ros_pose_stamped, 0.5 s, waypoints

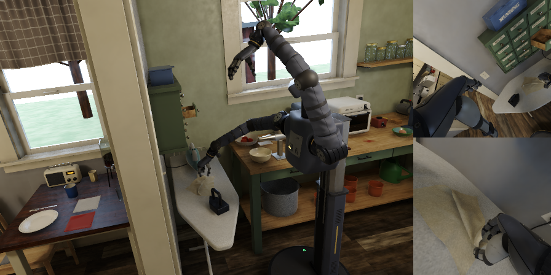R 558 -414 907, 0 0 -100, 99 11 0, 18, tips 15 24 124, 15 70 125, 7 44 75, -10 41 66, -21 39 60. L 370 -50 1605, 0 0 -100, -100 0 0, 96, tips 15 12 123, 21 -106 124, 4 -106 125, -13 -107 122, -28 -104 102. Camera 763 1162 1794, -14 -92 -36, -98 19 -10
right_pose: {position: {x: 0.5584, y: -0.4135, z: 0.9067}, orientation: {x: -0.666, y: -0.746, z: 0.000, w: 0.001}}
right_gripper: {position: 0.0182}
right_thumb: {thumb_x: 0.0146, thumb_y: 0.0237, thumb_z: 0.1241}
right_index: {index_x: 0.0155, index_y: 0.0699, index_z: 0.1253}
right_middle: {middle_x: 0.0066, middle_y: 0.0438, middle_z: 0.0747}
right_ring: {ring_x: -0.0098, ring_y: 0.0405, ring_z: 0.0659}
right_little: {little_x: -0.0215, little_y: 0.0390, little_z: 0.0598}
left_pose: {position: {x: 0.3704, y: -0.0499, z: 1.6050}, orientation: {x: 0.707, y: -0.707, z: 0.001, w: 0.000}}
left_gripper: {position: 0.0960}
left_thumb: {thumb_x: 0.0150, thumb_y: 0.0120, thumb_z: 0.1231}
left_index: {index_x: 0.0211, index_y: -0.1057, index_z: 0.1242}
left_middle: {middle_x: 0.0040, middle_y: -0.1062, middle_z: 0.1253}
left_ring: {ring_x: -0.0125, ring_y: -0.1069, ring_z: 0.1215}
left_little: {little_x: -0.0281, little_y: -0.1044, little_z: 0.1022}

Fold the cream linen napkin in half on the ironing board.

right_pose: {position: {x: 0.6064, y: -0.3768, z: 0.9418}, orientation: {x: -0.671, y: -0.741, z: 0.000, w: 0.001}}
right_gripper: {position: 0.0180}
right_thumb: {thumb_x: 0.0145, thumb_y: 0.0246, thumb_z: 0.1246}
right_index: {index_x: 0.0154, index_y: 0.0701, index_z: 0.1251}
right_middle: {middle_x: 0.0057, middle_y: 0.0433, middle_z: 0.0744}
right_ring: {ring_x: -0.0098, ring_y: 0.0405, ring_z: 0.0655}
right_little: {little_x: -0.0213, little_y: 0.0391, little_z: 0.0599}
left_pose: {position: {x: 0.3702, y: -0.0499, z: 1.6051}, orientation: {x: 0.707, y: -0.707, z: 0.001, w: 0.001}}
